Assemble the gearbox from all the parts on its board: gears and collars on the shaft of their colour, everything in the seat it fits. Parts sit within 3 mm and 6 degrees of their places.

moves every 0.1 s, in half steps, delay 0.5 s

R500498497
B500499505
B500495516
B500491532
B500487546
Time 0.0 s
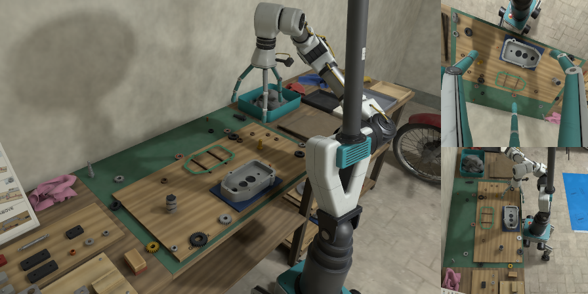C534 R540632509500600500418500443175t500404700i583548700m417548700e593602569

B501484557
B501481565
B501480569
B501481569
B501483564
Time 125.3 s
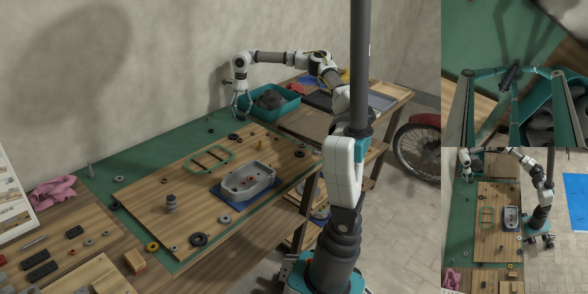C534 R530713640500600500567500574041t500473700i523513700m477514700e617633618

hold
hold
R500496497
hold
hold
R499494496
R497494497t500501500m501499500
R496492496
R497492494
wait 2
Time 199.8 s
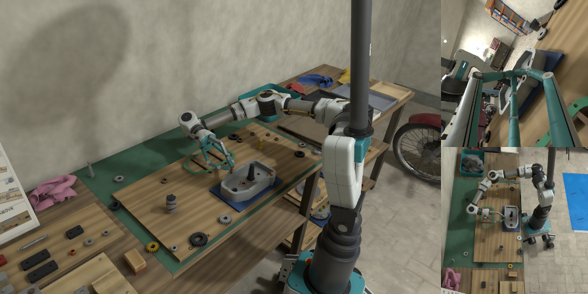C534 R518695505561519423488598515001t500494697i507502699m493503699e560668584

hold
hold
R501500499
hold
hold
R500498497
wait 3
R501500499
hold
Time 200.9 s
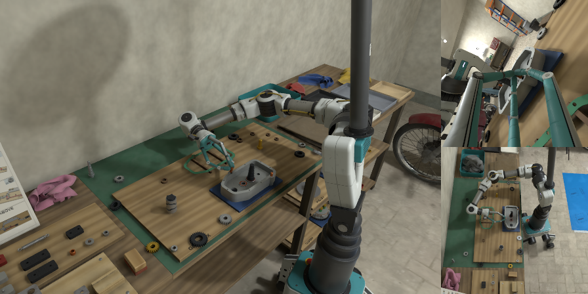C534 R518695506561519423488598515001t500494697i507502699m493503699e560668584

hold
R503500497
R503502497
R501502499
R499502499
hold
R500500497
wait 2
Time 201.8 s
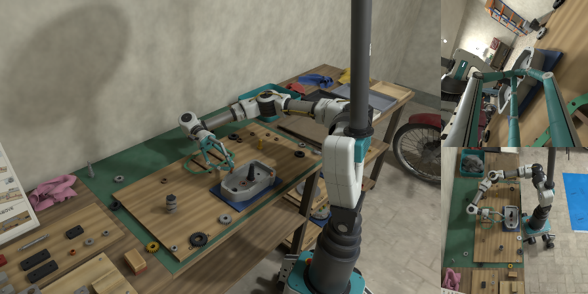C534 R518696506561519423488598515001t500494697i507502699m493503699e560668584

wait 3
R503500497
hold
Ri493498497
hold
R500500497
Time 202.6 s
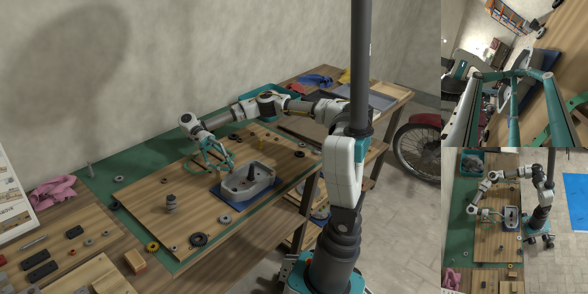C534 R517697506561519423488598515001t500494697i507502699m493503699e560669584

hold
R500502497
hold
hold
R503498497t500503499i494497498m506497497
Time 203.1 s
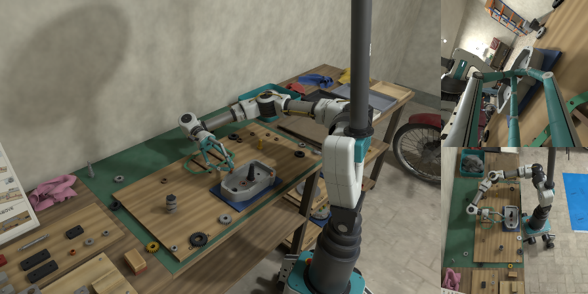C534 R517697506561519423488598515001t500494697i507502699m493502699e560669584

Rt500497502i501501502m500500501
Rt500500502i498500502m502499501
Ri497499501m503499501
Rt500504500i496498500
Rt500503499i495498498m504498498
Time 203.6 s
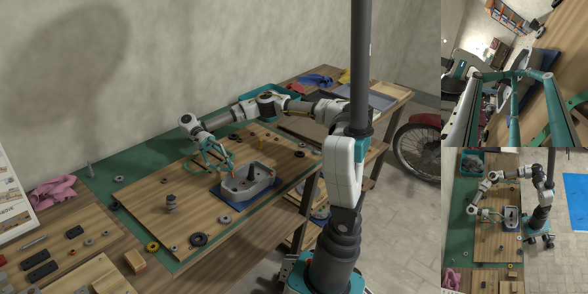C534 R517697506561519423488598515000t500494697i506502698m495503698e560669584

Rt500507498i490494496m510495496
Rt500508497i489493495m511494495
Ri489494495
R500494497503500500500
R501490499506502503500
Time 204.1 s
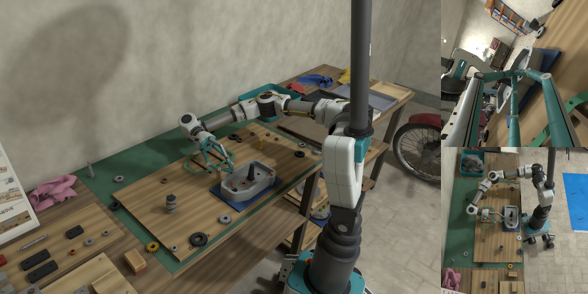C534 R517697506561519423488598515000t500493700i506503701m495503700e560669584

R503482497511504506500t500506498i490494496
R503472497516506510500t500507498
R503464494524510513500t500506498i491495496m509495496
R503460492531512517500t500502499i496498498m504498498e520424534
R506462489535514521500t500497500i502501499m498501499
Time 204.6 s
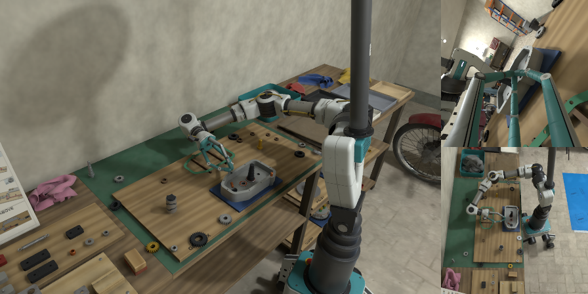C534 R517697506561520423488598515000t500495699i504503700m495502700e560669584

R508468486537514523500t500496500i504502500m496502500
R508474483538516521500t500496500i504502500m496502500
R508478480538516521500i503502500
R510482479538516521500t500498500m498501500
R511482477538514521500i501501500m499501500e521416507
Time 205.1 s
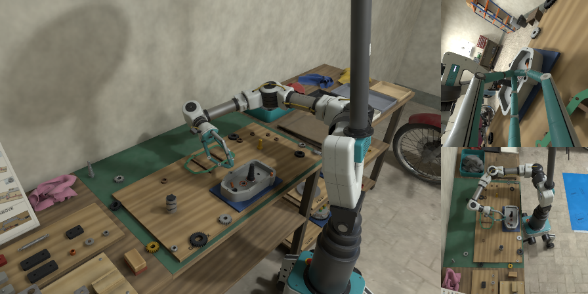C534 R517692505554536424481593531000t500494699i505503700m495503700e563660589

R510482476540514523500t500498500i502501500m499501500
R510482476538514524500m499501500
R511482475538514524500t500498500m498501500
R511484475537516523500t500499500
R511488475538516521500
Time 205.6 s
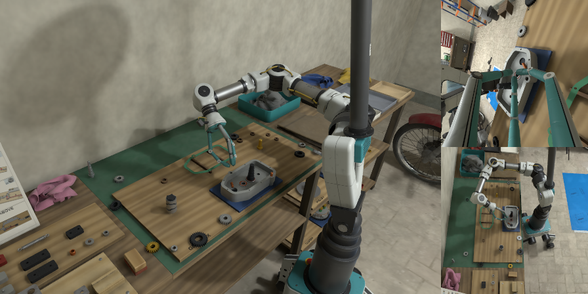C534 R518689502538564433472577558009t500489700i509505700m490505700e568642595

R511494475538516521500
R511500472538514521500e506410452
R510504470540514523500e503408441
R511506469540514523500e501406428
R511508469540514523500e500410421
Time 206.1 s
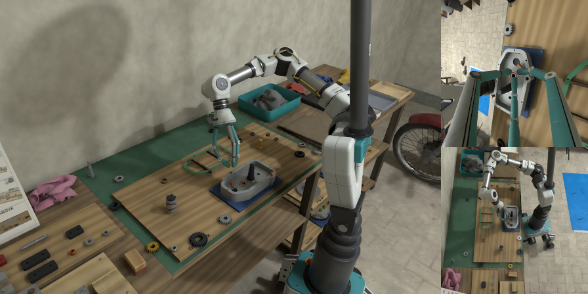C534 R519687498519585451469552579014t500486700i511506700m488507700e572623593

R511512469538514521500e500414409
R511514469538514521500
R510516470538514521500
R508520475535514521500
R507524476530512518500
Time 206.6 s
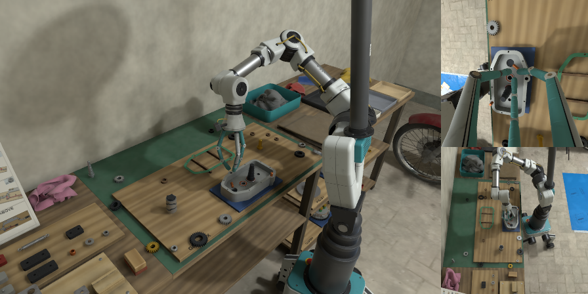C534 R520689494501597477473523593014t500486700i511506700m488507700e573603582

R506528480523510514500
R503530486516506510500
R503528492
R503524494
R503520497
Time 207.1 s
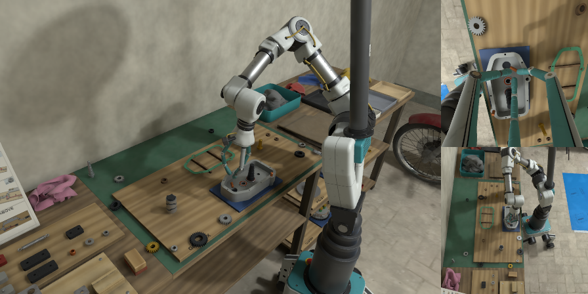C534 R521693490485599504481493598014t500486700i511506700m488507700e573586559

R501514496
R501508496
R501504496
R501502499
hold
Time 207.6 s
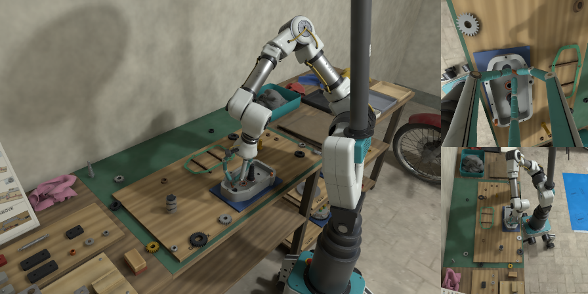C534 R521698489480597514486483598014t500486700i511506700m488507700e571582547

hold
hold
hold
hold
hold
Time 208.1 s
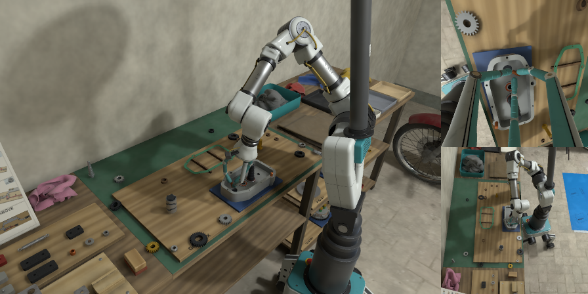C534 R522701488480597514485483598014t500486700i511506700m488507700e570583546

R500500497
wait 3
R501500499
R500502500
R500504500
R500506500
R501506499
R503506497
R501506499
R500506497e496500493
R500506497
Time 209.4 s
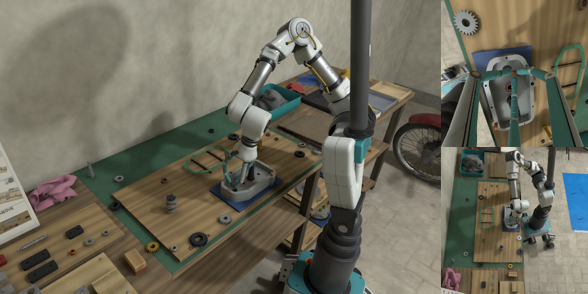C534 R521701489480597514485483598014t500486700i511506700m488507700e570583546

R499504496
hold
hold
hold
hold
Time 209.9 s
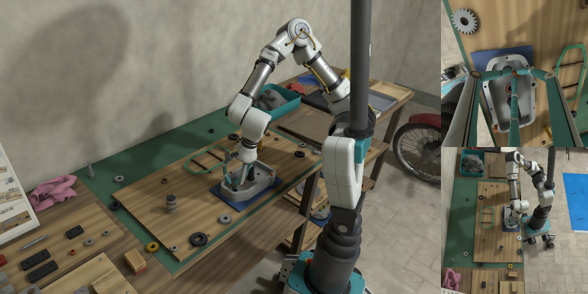C534 R521703489480597514485483598014t500486700i511506700m488507700e569583546

R503500497
hold
R501502499
R501502499
R501502499
R501502499
hold
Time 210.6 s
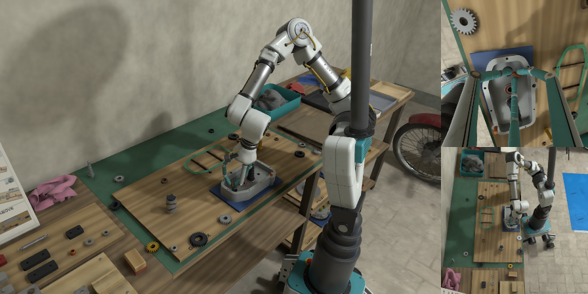C534 R521704489480597514485483598014t500486700i511506700m488507700e569583545

hold
R500500497
hold
hold
Rt500505500i495497500m504498500
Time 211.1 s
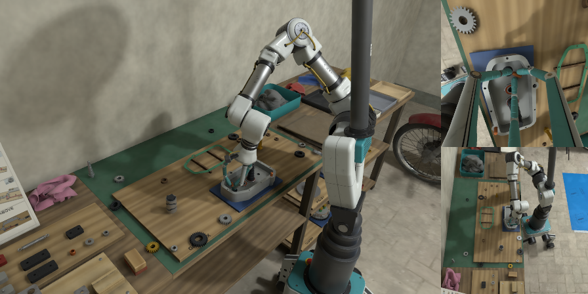C534 R521704489480597514485483598014t500486700i511506700m488507700e569583545

hold
Rt500505500i495497500m504498500
Rt500505500i499500499m499500500
Rt500504498i494497497m505497498
Rt500506497i489494495m510494496
R501500499
Ri491496497
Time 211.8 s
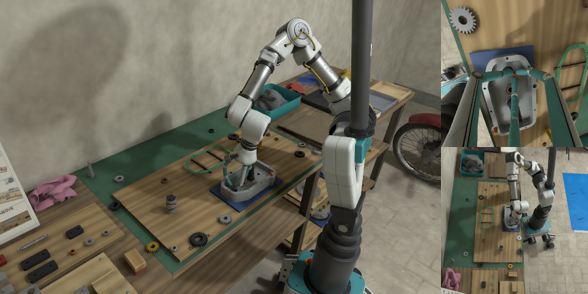C534 R521704489480597514485483598009t500489700i509505700m490506699e568583545

Rt500501500i493498498m507498498
Rt500502500i492498498
Rt500503499i491497497m508498497
Rt500504498i490497497m509497497
hold
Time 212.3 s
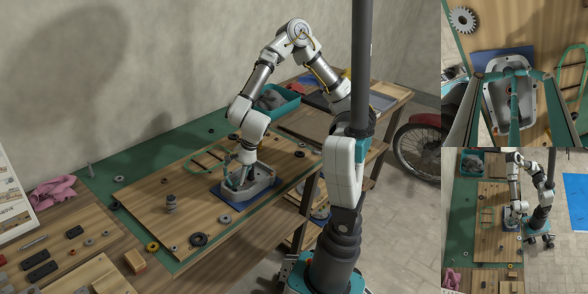C534 R521705489480597514485483598003t500494698i507503699m492504699e568583545

hold
hold
hold
Rt500503499m510498497
hold
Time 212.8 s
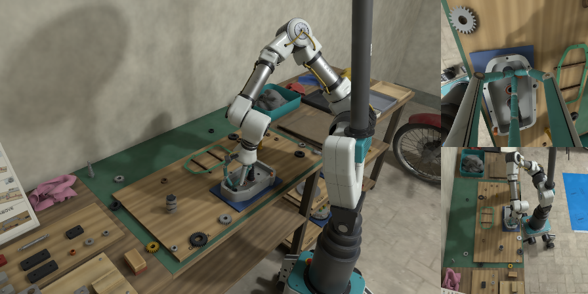C534 R521704489480597514485483598002t500494698i507503699m492504699e568583545

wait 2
R500498497
Ri490498497
R503496497
R503496497t500501500i491498497m509498497
R501494496t500500501m507499497
R500494497
R500492497
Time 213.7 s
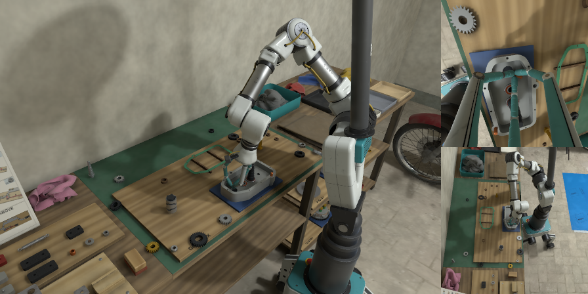C534 R521704489480597514485483598002t500494698i507503699m492505699e568583545

Rt500502499i494497498m505497499
R503494497
R503494497
R503492497t500501499i495498498m504498498
Ri494498498m505498498
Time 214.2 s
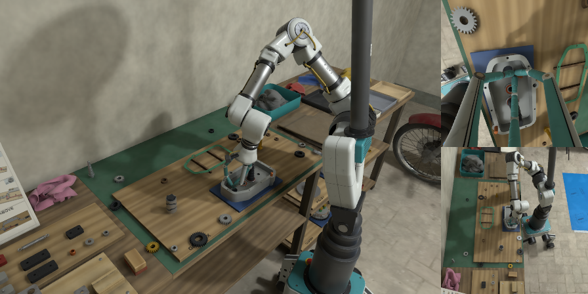C534 R522704489480597514485483598003t500494699i507503699m492505698e569583545

R501492499i495498498m504499498
R501494496
R501494496
R501494496
hold
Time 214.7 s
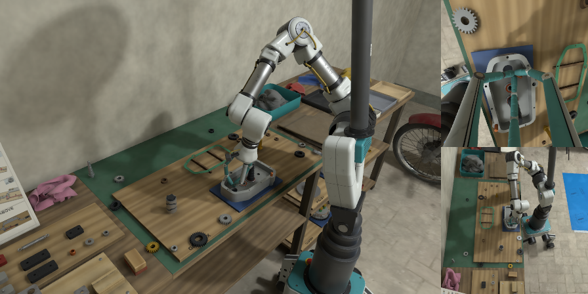C534 R522703489480597514485483598002t500494698i507502699m492504699e569583545

hold
hold
R500494497
R500488497
R500478497499500499500
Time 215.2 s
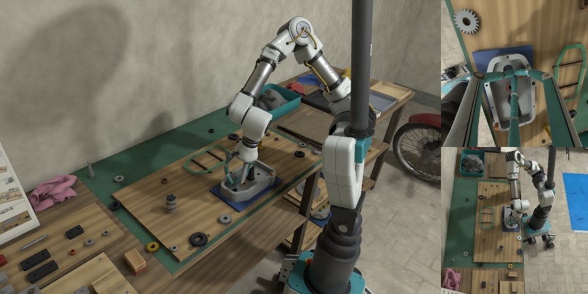C534 R522702488480597514485483598002t500494698i507502699m492504699e570582545

R501472499497498497500
R500468500496498496500
R500468500493498496500
R499470501492498494500
R499474504492496494500
R497480506489496492500
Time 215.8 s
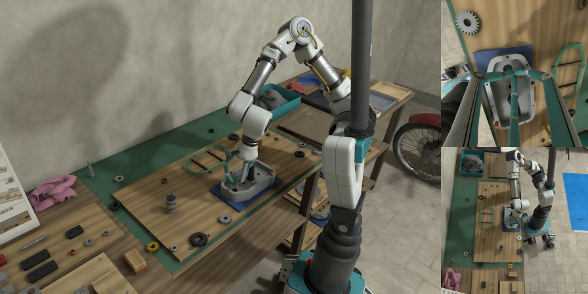C534 R522700488480597514485483598002t500494698i507502699m492504699e570582546

R497484506486496492500
R497488506484496490500
R497492508483494489500
R497494508483494489500
R494496508480494489500e497542557
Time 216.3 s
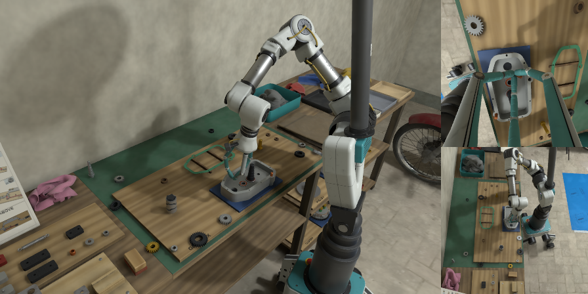C534 R522694489483598508483489598002t500494698i507502699m492504699e572583553

R494496508480494489500
R496494507480494489500
R497494508482494487500
R497492508483494489500
R496494510483494489500
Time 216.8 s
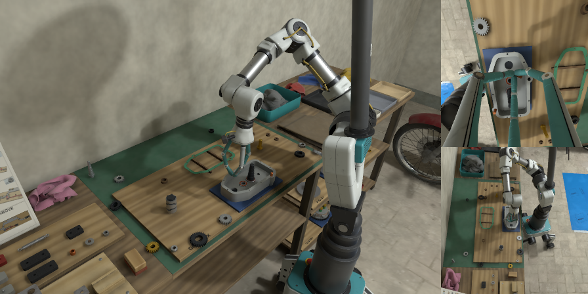C534 R522692490489599498480500598002t500494698i507502699m492504699e572589565

R494494508480494489500
R494494508480494489500
R494496508480494489500
R497496508482494490500
R497496508483494489500
